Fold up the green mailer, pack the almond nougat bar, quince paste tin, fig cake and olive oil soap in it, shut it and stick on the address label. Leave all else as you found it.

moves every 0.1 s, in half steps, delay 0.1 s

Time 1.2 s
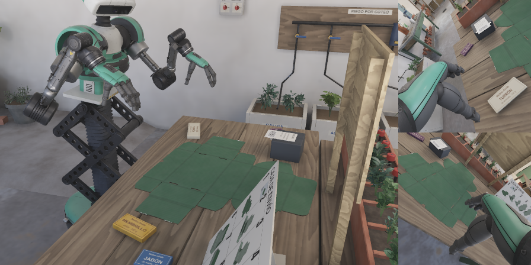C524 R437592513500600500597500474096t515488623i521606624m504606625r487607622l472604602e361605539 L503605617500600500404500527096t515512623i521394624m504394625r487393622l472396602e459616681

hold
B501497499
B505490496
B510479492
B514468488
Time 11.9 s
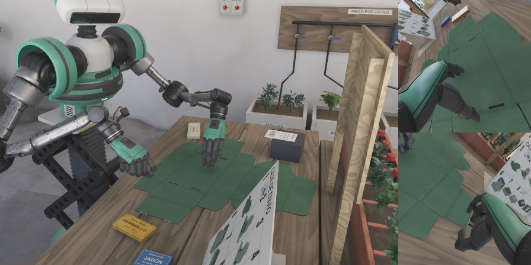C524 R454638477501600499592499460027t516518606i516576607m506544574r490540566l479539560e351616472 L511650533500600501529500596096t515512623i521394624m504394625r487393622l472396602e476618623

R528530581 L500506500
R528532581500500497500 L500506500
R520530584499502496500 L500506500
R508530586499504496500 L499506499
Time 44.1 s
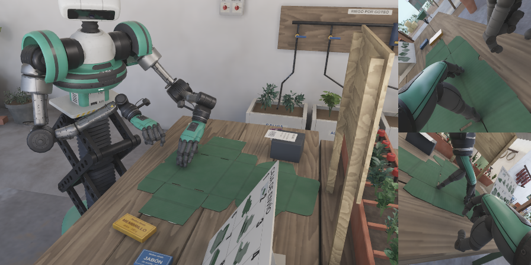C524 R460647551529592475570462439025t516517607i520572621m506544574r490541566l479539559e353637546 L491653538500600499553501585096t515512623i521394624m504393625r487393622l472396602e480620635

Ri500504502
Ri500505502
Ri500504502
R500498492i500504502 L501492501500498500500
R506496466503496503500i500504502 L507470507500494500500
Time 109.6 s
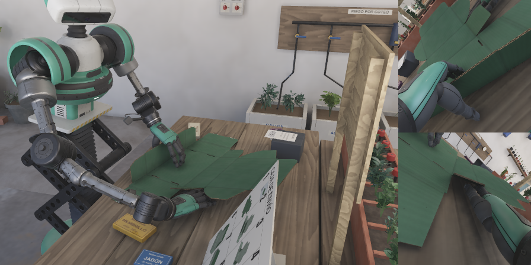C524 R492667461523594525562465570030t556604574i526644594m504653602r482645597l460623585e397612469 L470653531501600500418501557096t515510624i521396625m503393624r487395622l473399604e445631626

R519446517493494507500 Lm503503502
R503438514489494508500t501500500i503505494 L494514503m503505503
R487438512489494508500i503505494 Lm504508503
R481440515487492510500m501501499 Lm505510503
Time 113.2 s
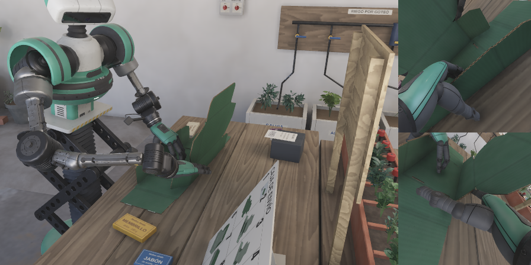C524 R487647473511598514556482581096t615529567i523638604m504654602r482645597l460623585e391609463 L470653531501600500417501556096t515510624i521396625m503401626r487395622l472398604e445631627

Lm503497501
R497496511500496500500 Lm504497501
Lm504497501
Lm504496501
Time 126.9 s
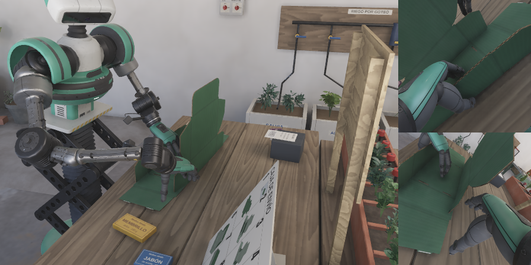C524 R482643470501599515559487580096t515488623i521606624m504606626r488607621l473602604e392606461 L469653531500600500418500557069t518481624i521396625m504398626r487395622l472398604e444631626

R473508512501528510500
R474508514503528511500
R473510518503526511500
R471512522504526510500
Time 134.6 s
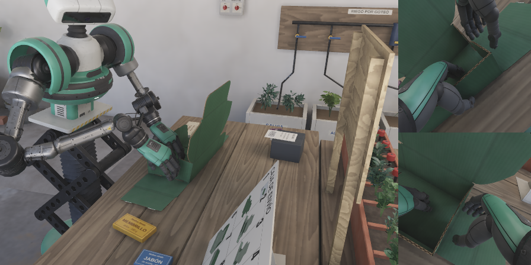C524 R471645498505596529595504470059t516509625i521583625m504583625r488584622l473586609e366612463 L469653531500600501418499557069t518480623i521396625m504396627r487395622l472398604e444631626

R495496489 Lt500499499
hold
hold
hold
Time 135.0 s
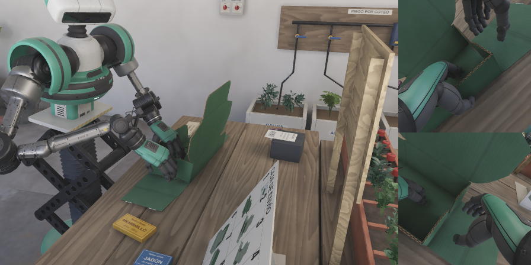C524 R469644495504596527597503474058t515510625i521583625m504583625r488584622l473586609e363609460 L470652531499600501418498557067t518479622i521396625m504398627r487395622l472398604e445631626

hold
hold
R499498501
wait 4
L503500503 B500498500
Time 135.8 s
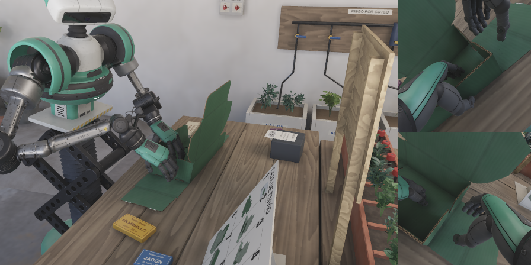C524 R469644495504596527597503474058t515510625i521583625m504583625r488584622l473586609e363609460 L470652531499600501418498557068t518479622i521396625m504398627r487395622l472398604e445631626

L506500509 B499496499
L508500511500498500500t500499499 B498495498
R499500499 L510498513 B497493498
L512498519e510494516 B497491497
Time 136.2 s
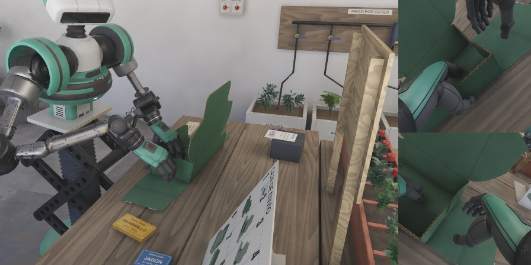C524 R468644494504596527596503474058t515510625i521583625m504583625r488584622l473586609e362609460 L470652531499600501418498557067t518479622i521396625m504398627r487395622l472398604e444631626

L515500521 B497490497
L518500522500498500500 B496489496
L521500524 B496487496
L521500527500498500500 B495486496
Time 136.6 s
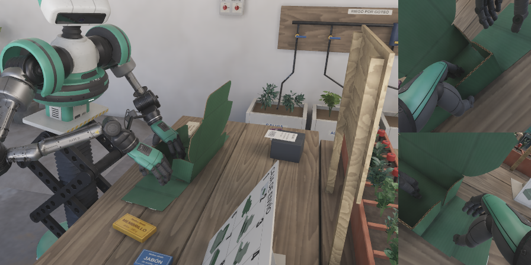C524 R464644489505596527596503473058t515510625i521583625m504583625r488584622l473586609e358609456 L470652531499600501418498557067t518479621i521396625m504398627r487395622l472398604e443630626

L521500530t500498499 B495485496
L522500532500498500500 B495485495
L523498533t500498499 B495484495
L525500532500498500500 B494484495
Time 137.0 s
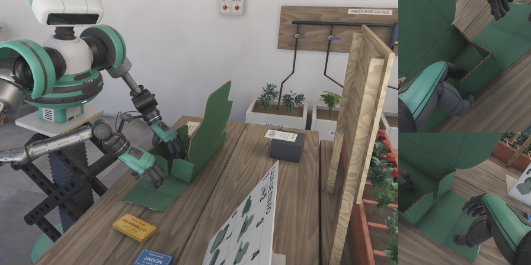C524 R459644483505596527596503472058t515510625i521583625m504583625r488584622l473586609e353609452 L470652531499600501418498557065t518477620i521396625m504398627r487395622l472398604e440628626

L525500532 B494484495
L523498533500498500500t500498499 B495484495
L523500533500498500500 B495484495
L523500530501496499500 B495485495
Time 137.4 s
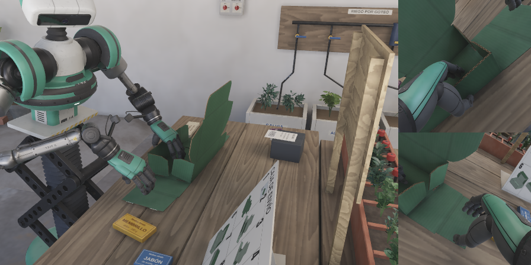C524 R453644477506596527595503470058t515510625i521583625m504583625r488584622l473586609e346609447 L470651531499600501418498557064t518476619i521396625m504398627r487395622l472398604e437626626

L521500527t500499499 B495487495
L519498526500498500500t500498499 B496487496
L518500524 B496488496
L517500520 B496490497
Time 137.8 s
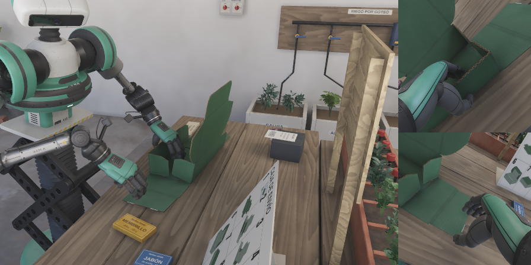C524 R448644472506596527595503469058t515510625i521583625m504583625r488584622l473586609e341609443 L470652531499600501418499557063t518474618i521396625m504398627r487395622l472398604e434624626

L514500517 B497492497
L512498516500498500500t500499500 B498493498
L508500511 B498494498
L506500506t500499499 B498496499
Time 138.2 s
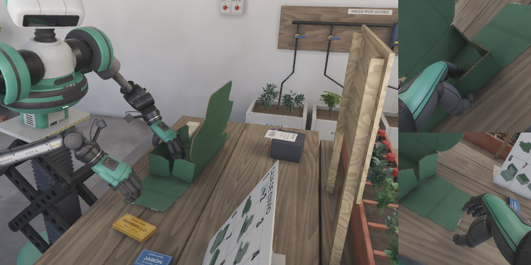C524 R445644468506596527595503468058t515510625i521583625m504583625r488584622l473586609e337609440 L470651531499600501418498557062t518473618i521396625m504398627r487395622l472398604e432623626

L501500504t500499499
hold
hold
hold
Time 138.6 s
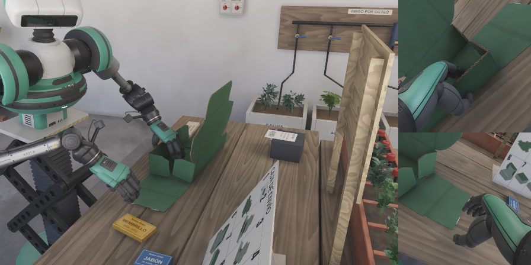C524 R444644467506596527595503468058t515510625i521583625m504583625r488584622l473586609e336609439 L469652531499600501418498557061t518472617i521396625m504398627r487395622l472398604e431622626

hold
R492500494497488497500 L500496503500498500500t500502502i500501500m500497498r500501500l500501501
R483500491494474494500 L500492506500494500500t497512507i500507501m500503498r500506500l500506503
R479500487492468491500 L500490508499492499500i500511501m500509499r500512500l500509504
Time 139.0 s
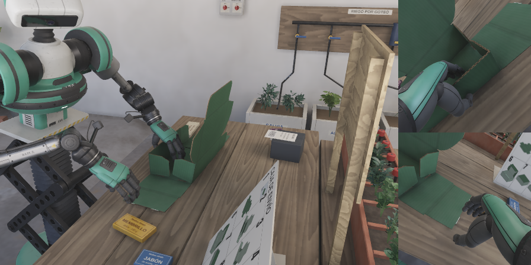C524 R443644467506596526596502471058t515510625i521583625m504583625r488584622l473586609e335608439 L469651531499600501417498556061t518473618i521396625m504397627r487395622l472398604e431622626

R476500487492468491500 L500492508499492499500i500512500m500511500r500512500l500508504
R476500487493468493500 L501492507500494500500t499502501i500510500m500512500r500511500l500508503
R478500488492468494500 L501492507500494500500i500510500m500512500r500512500l500509502
R478500488492468494500 L501492507500494500500i500511500m500512500r500512500l500511501
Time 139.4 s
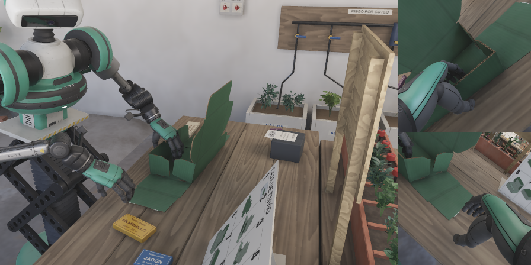C524 R438644464506598521600495497058t515510625i521583625m504583625r488584622l473586609e329599435 L470649533499600501414499552058t515484624i521412626m504411625r487411622l473411609e430623627

R478500488493468493500 L500492508500494500500t500498500i501500500m499500500r500504500l500501499
R478500485493468493500 L501492510499494499500t501484498i500504500m500501500r500502500l500500498
R478502485493470493500 L503494511t499500500i500504500m500505500r500502500l500497499
R482504484494470491500 L503496514t500494499i500508499m500506499r500503500l500503500
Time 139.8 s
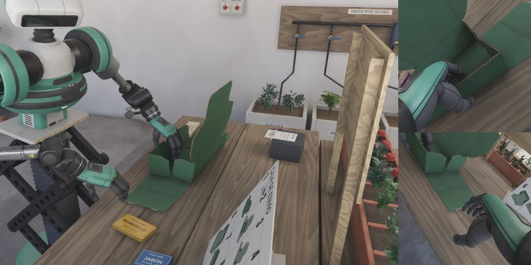C524 R434644462506598517598491518058t515510625i521583625m504583625r488584622l473586609e325590432 L470648535500600500412500548048t515480624i521417626m504416626r487419622l473417609e430622627

R486504483497468491500 L503496517500502500500t500508501i500502500m500504500
R488504481497468491500 L504496518
R489504483497468489500 L504496518500504500500
R486506483497468489500 L503496517
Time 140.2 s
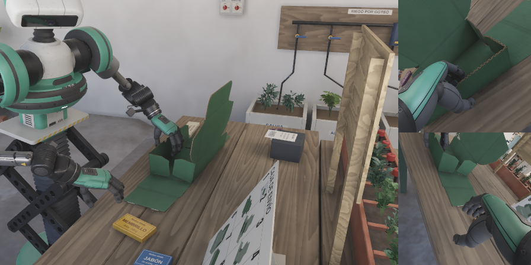C524 R431645458509598516591486539058t515510625i521583625m504583625r488584622l473586609e324586431 L471647538500600500412500548044t515482624i521423626m504422625r487421622l473420609e429621631

R486504483499468490500 L503498517500504500500
R488504481499468490500 L504498518500504500500
R488504481497468489500 L504498518500504500500
R488506481497468489500 L503496517501504501500
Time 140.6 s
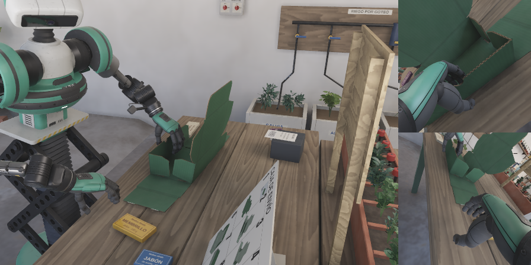C524 R428646454513598517576479561058t515510625i521583625m504583625r488584622l473586609e323589432 L471647542500600500414500551046t515484625i521422626m504422626r487421622l473420609e429618635

R488506481499470490500 L504496516
R493504487499482493500 L503498511500502500500
R499502496499492499500
R500500500
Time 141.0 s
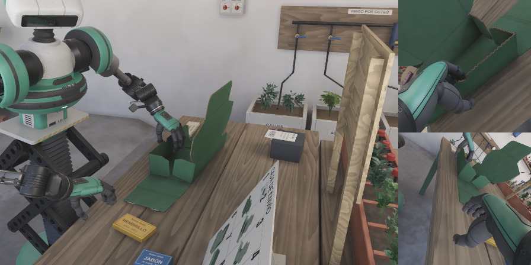C524 R426647451517597519563475573058t515510625i521583625m504583625r488584622l473586609e324593434 L472646545500600500415500553046t515484625i521422626m504422626r487421622l473420609e429616639

hold
hold
Rt516507501i500510500m500504501
Rt542530493i502529495m500518502r499510500l499503499
Rt553554477i504548481m500541497r498532496l495514495
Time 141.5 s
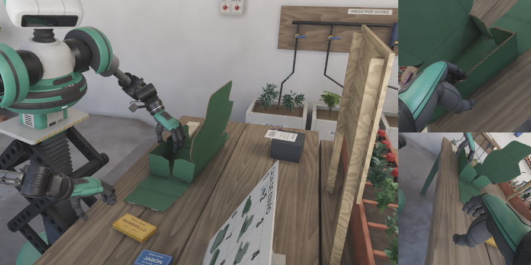C524 R426647451516597519563476574058t516510625i521584625m504583625r488584622l473586609e325593433 L472646545500600500415500553046t515484625i521422626m504422626r487421622l473420609e428616639

Rt535568460i505545475m500554484r496550484l491523489
Rt500566455i503524483m500544479r496543481l490528482
Rt485541471i501509492r498521486l493522482
Rt488517489i501506494m500510491r499509492l496513488
